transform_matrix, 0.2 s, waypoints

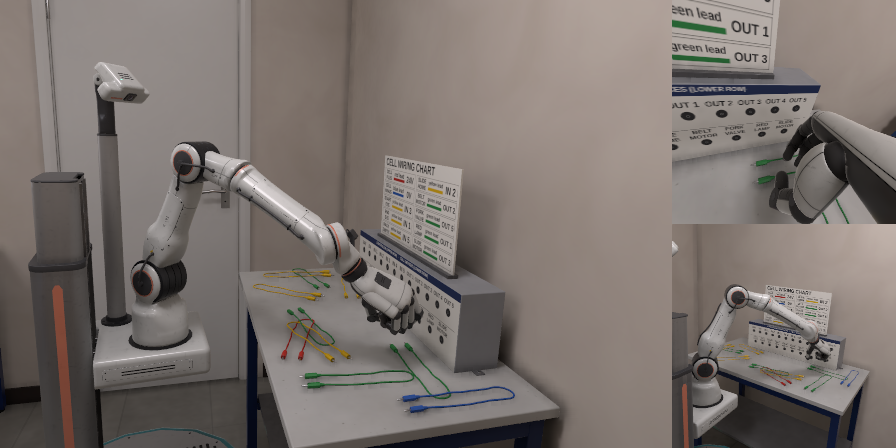R 602 -365 83, 27 32 -91, 76 -65 0, 9, tips 24 44 154, 25 88 157, 9 61 106, -14 57 94, -30 55 85. Base. Camera 25 -1375 573, 37 91 -20, 93 -37 4
matrix: 0.595 0.757 0.269 0.602 0.687 -0.653 0.319 -0.365 0.417 -0.005 -0.909 0.083; gripper: 0.009; thumb: 0.024 0.044 0.154; index: 0.025 0.088 0.157; middle: 0.009 0.061 0.106; ring: -0.014 0.057 0.094; little: -0.030 0.055 0.085
base: 0.000 0.000 0.000

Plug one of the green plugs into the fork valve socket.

matrix: 0.595 0.757 0.269 0.602 0.687 -0.653 0.318 -0.365 0.417 -0.005 -0.909 0.064; thumb: 0.024 0.045 0.154; middle: 0.008 0.061 0.106; little: -0.029 0.055 0.085
